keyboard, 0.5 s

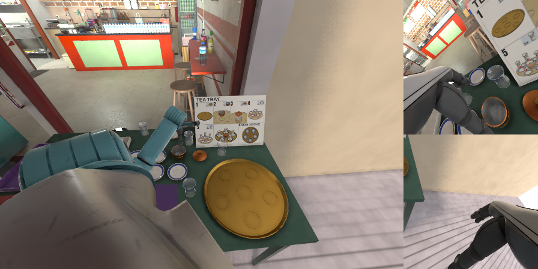R 446 462 -86, 0 100 0, 79 0 62, 96, tips 15 -12 123, 21 106 124, 4 106 125. L -122 516 556, 0 100 0, 36 0 -93, 96, tips 15 12 123, 21 -106 124, 4 -106 125. Base. Head 52 42. Camera 673, 0 67 74, 100 0 0

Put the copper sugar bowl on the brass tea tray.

L> a9 f51 w5
